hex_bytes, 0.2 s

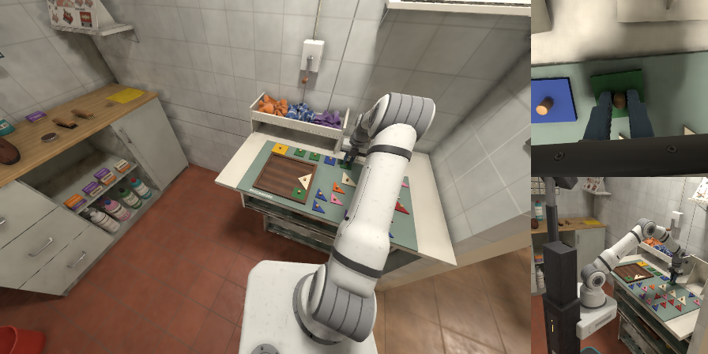R 410 631 630, 0 100 0, 92 0 -39, 16. Base. Camera 662, 0 76 65, 100 0 0

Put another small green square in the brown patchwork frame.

800800800800800800FFF800800800
